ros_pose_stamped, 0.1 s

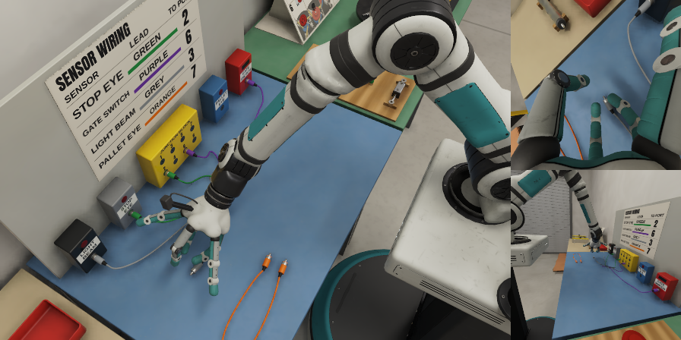R 539 367 88, 17 68 -72, -8 -72 -69, 42, tips 0 -29 147, 113 -36 129, 17 23 146, -17 23 147, -106 -34 135. Base. Camera 207 618 958, 30 -49 -82, -86 -51 -1
pose: {position: {x: 0.5387, y: 0.3672, z: 0.0884}, orientation: {x: -0.924, y: 0.068, z: -0.066, w: 0.370}}
gripper: {position: 0.0416}
thumb: {thumb_x: 0.0000, thumb_y: -0.0292, thumb_z: 0.1469}
index: {index_x: 0.1128, index_y: -0.0363, index_z: 0.1288}
middle: {middle_x: 0.0170, middle_y: 0.0230, middle_z: 0.1463}
ring: {ring_x: -0.0168, ring_y: 0.0232, ring_z: 0.1467}
little: {little_x: -0.1059, little_y: -0.0342, little_z: 0.1354}
base: {forward: 0.0000, left: 0.0000, turn_left: 0.000}

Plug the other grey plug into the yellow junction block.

pose: {position: {x: 0.5301, y: 0.3521, z: 0.0700}, orientation: {x: -0.909, y: 0.045, z: -0.034, w: 0.413}}
gripper: {position: 0.0417}
index: {index_x: 0.1128, index_y: -0.0363, index_z: 0.1287}
middle: {middle_x: 0.0171, middle_y: 0.0231, middle_z: 0.1462}
ring: {ring_x: -0.0172, ring_y: 0.0237, ring_z: 0.1466}
little: {little_x: -0.1093, little_y: -0.0356, little_z: 0.1323}
